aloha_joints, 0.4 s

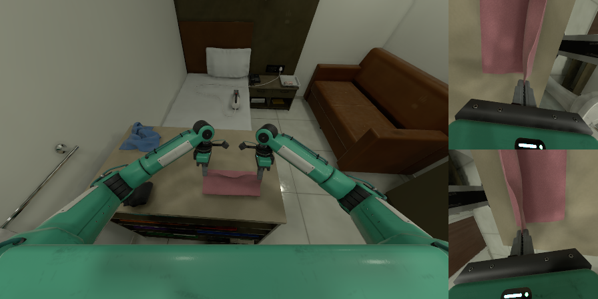R joints 42 31 -52 102 70 -114 -28, 477 -161 899, -36 3 -93, 93 -6 -36, 2. L joints 47 21 -58 94 69 -115 -31, 494 88 902, -36 3 -93, -93 6 36, 2. Torso joints 718. Base. Head 0 50. Camera 133 0 1504, 64 0 -77, 0 -100 0
[0.820, 0.368, -1.012, 1.648, 1.199, -2.014, -0.538, 0.02, 0.725, 0.542, -0.911, 1.775, 1.229, -1.991, -0.487, 0.02, 0.718, 0.000, 0.000, 0.000, 0.000, 0.872]

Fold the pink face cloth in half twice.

[0.959, 0.293, -1.163, 1.280, 1.403, -1.989, -0.680, 0.00, 0.884, 0.486, -1.091, 1.425, 1.439, -1.955, -0.620, 0.00, 0.717, 0.000, 0.000, 0.000, 0.000, 0.871]
